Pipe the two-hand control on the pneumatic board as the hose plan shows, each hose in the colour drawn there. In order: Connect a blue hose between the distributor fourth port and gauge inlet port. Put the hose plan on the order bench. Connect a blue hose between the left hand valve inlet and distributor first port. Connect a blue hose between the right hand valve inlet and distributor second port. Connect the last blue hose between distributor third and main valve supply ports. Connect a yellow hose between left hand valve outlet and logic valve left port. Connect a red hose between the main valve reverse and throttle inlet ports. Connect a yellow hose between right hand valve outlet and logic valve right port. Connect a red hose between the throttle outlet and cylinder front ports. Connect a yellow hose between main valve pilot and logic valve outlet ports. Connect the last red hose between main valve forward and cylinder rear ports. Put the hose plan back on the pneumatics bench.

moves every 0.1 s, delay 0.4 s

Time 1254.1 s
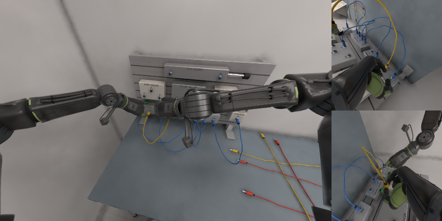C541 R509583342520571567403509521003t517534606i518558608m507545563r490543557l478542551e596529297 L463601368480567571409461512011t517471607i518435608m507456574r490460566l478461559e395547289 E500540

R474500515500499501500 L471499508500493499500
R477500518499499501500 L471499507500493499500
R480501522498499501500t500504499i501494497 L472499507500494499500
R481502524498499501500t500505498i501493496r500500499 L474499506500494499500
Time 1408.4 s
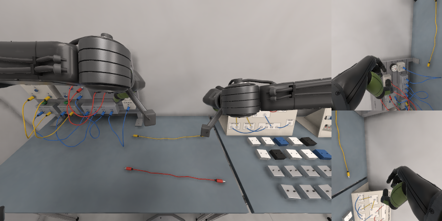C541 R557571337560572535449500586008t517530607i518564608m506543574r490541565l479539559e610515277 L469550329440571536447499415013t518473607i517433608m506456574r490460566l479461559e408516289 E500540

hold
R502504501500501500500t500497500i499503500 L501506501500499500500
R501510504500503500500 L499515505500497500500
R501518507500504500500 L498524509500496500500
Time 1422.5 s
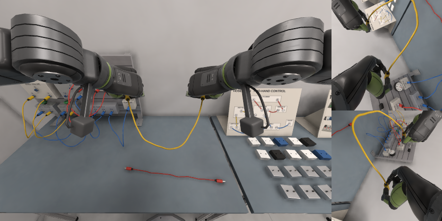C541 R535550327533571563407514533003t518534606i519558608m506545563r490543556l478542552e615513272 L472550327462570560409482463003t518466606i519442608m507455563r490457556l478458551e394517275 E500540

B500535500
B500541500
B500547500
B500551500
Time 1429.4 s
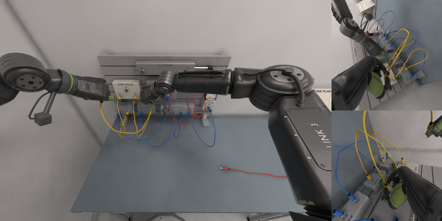C541 R485586371512573568402517498003t518533606i519558608m506545564r490543556l478542551e570532308 L439564344473570566404482479003t517466606i519442608m507455564r490457556l478458551e376540258 E500540

R500498505499499500500
R500498504
R500499503
R500499502
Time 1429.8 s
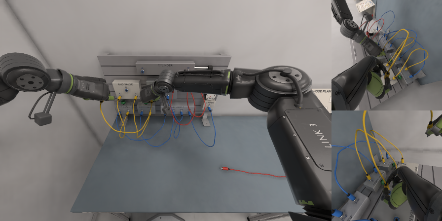C541 R485586372511573567402517497003t518533606i519558608m506545564r490543556l478542551e570533308 L439564344473570566404482479003t517466606i519442608m507455564r490457556l478458551e376540258 E500540

R500499501
R501499501500499500500
R501499501
R502498502
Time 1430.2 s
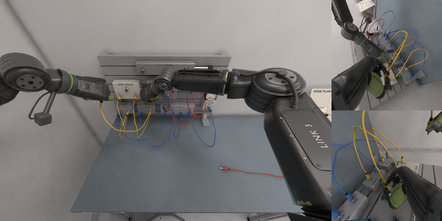C541 R485586374511574566402517496003t518533606i519558608m506545564r490543556l478542551e569534308 L439564344473570565404482479003t517466606i519442608m507455564r490457556l478458551e376540258 E500540

R502498502
R502499503t500505498i500495498
R501499499t500506497i500494497m500500499
Ri501494497
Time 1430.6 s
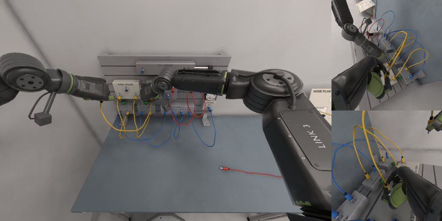C541 R484586375510574566402517495003t518533606i519558608m506545564r490543556l478542551e568535309 L439564344473570566404482479003t517466606i519442608m507455564r490457556l478458551e376540258 E500540

Rl500500499
hold
hold
hold
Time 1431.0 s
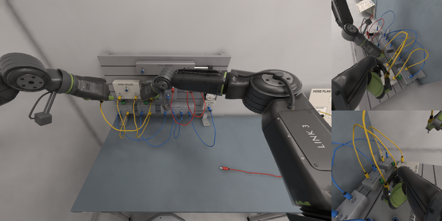C541 R484586375510574566402517495003t518534606i518558608m506545563r490543556l478542551e568535309 L439564344473570565404482479003t517466606i519442608m507455564r490457556l478458551e376540259 E500540

Rt500504498i500495498
Rt500503498i500496498
Rl500500501
Rm500500501
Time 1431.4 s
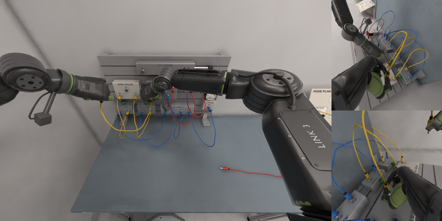C541 R484586375510574566402517495003t518534606i519558608m506545563r490543556l478542551e568535309 L439564344473570566404482479003t517466606i519442608m507455564r490457556l478458551e376540258 E500540

R502499498499499500500
R503499498499496500500
R503499499499496500500
R502499500
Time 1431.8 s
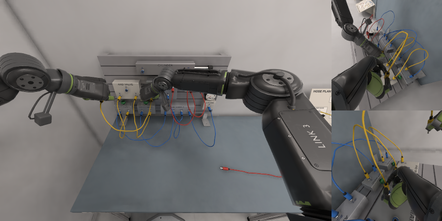C541 R484586375510574566402517495003t518534606i518558608m506545563r490543556l478542551e568535309 L439564344473570566404482479003t517466606i519442608m507455564r490457556l478458551e376540258 E500540

R501499501
R501499501
R501499501
R501499501
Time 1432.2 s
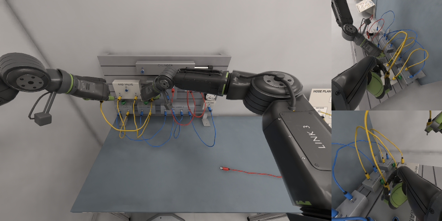C541 R485586375507575566402517491003t518534606i518558608m506545564r490543556l478542551e569536309 L439564344473570566404482479003t517466606i519442608m507455564r490457556l478458551e376540258 E500540

R501499502
R502499502t499504499i501495498
R502499503t499505498i501494497
R502499503t499506498i501493497m500500499
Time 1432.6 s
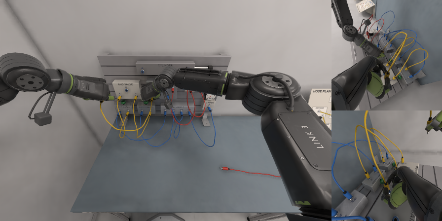C541 R485586376508575565402518491003t518534606i518558608m506545564r490543556l478542551e569537309 L439564344473570566404482479003t517466606i519442608m507455564r490457556l478458551e376540258 E500540

R501499498t500507497i502492496
Rl501500499
hold
Rt500508496
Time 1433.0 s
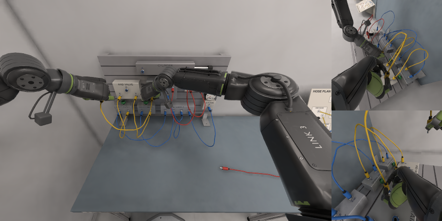C541 R485586377507575565402518491003t519534606i518558608m506545564r490543556l478542551e568537309 L439564344473570566404482479003t517466606i519442608m507455564r490457556l478458551e376540259 E500540

hold
R501499498
Rt501510495i501490494l500500501
R501499499t502516491i502485490m500500501
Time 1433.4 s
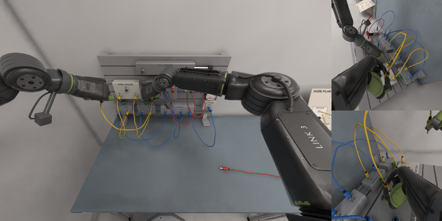C541 R485586376508575566402517491003t518533606i519557608m506545563r490543556l478542551e568537309 L439564344473571565404482479003t517466606i519442608m507455564r490457556l478458551e376540258 E500540

R501499500t502513493i502488492
R501499501t501508496i501492496m500500499
R501499502m500500499l500500499
R502499503
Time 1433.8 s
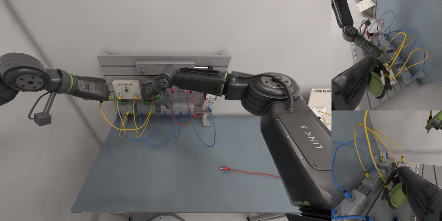C541 R485586376508575566402518491003t518533606i519558608m506545563r490543556l478542551e568537309 L439564344473570566404482479003t517466606i519442608m507455564r490457556l478458551e376540258 E500540

R502499503t500510495i502490495
R502499504t499512494i502489494
R502499504t500514492i503487492
R502499505t500516491i503486491
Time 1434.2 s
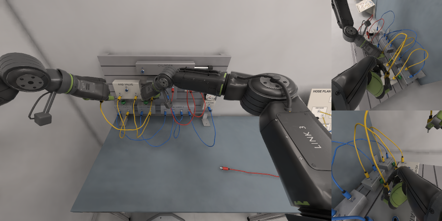C541 R485586377507575565402518491003t519533606i518557608m506545562r490543556l478542551e568537310 L439564344473570566404482479003t517466606i519442608m507455564r490457556l478458551e376540259 E500540

R502499505t500517490i504484490
R503499506t500518490i504484490
R503499506
R503499507t499518490
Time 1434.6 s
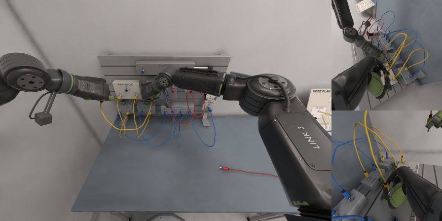C541 R484586378507575565402518491003t520534606i518557608m506545562r490543556l478542550e567538310 L439564345473570566404482479003t517466606i519442608m507455564r490457556l478458551e376540259 E500540

R503499508
R503500508
R503500507
R503499507
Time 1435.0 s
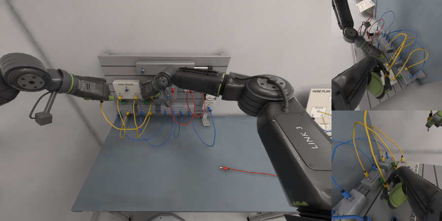C540 R484586379507575565402518491002t520534606i518557607m506545562r490543556l478542550e567538311 L439564345473570566404482479003t517466606i519442608m507455564r490457556l478458551e376540260 E500540

hold
R503500508
hold
R502500501500500500500
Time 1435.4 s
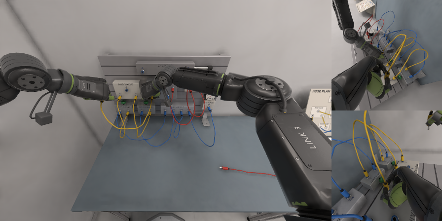C540 R484586380507575565402517491002t520534606i518557607m506545562r490543556l478542550e566539311 L439564345473570566404482479003t517466606i519442608m507455564r490457556l478458551e376540260 E500540

hold
R502500501
hold
hold
hold
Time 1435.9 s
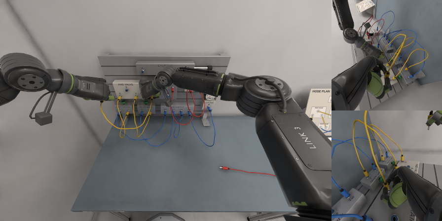C541 R484586380507575565402518491002t520534606i518557607m506545562r490543556l478542550e566539311 L439564345473570566404482479003t517466606i519442608m507455564r490457556l478458551e376540259 E500540

R503500501
R503500500
R503500499
hold
R502500498
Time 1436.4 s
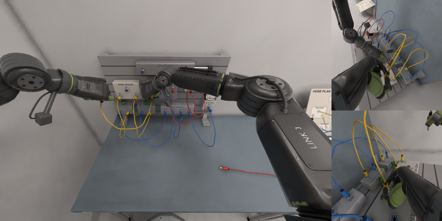C541 R484586379507576565402517490002t520534606i518557607m506545562r490543556l478542550e567539310 L439564345473570566404482479003t517466606i519442608m507455564r490457556l478458551e376540259 E500540

R502500497
R502500496
hold
R501499495t502518489i504483488
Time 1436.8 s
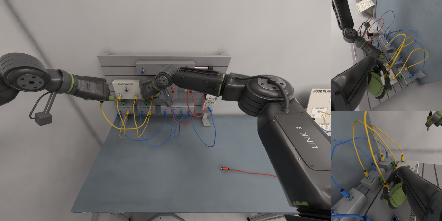C541 R485586379507575565402517491002t520534606i518557608m506545562r490543556l478542550e567539310 L440564344473570565404482479003t517466606i519442608m507455564r490457556l478458551e376540259 E500540

hold
R501499495
hold
hold
